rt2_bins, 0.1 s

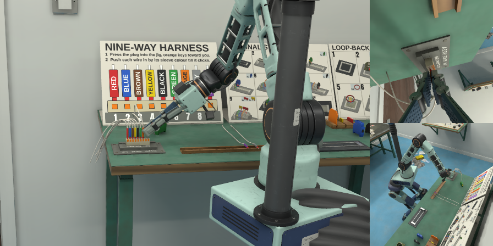R 522 81 60, 27 73 -63, -94 35 0, 5. Base. Camera -752 818 520, 79 -54 -28, -55 -83 5

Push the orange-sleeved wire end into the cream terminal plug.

0 128 128 128 128 128 128 220 128 128 128
